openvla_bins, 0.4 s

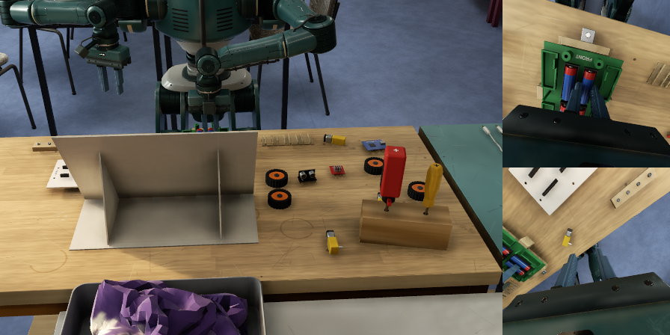R -381 -218 1597, 0 84 54, -93 -20 31, 35. L -112 -98 1611, 0 84 54, 100 -3 4, 17. Base. Camera 844, 0 -84 -54

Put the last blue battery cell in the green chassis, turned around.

128 128 128 128 128 128 82 127 130 129 128 128 128 74 128 128 128
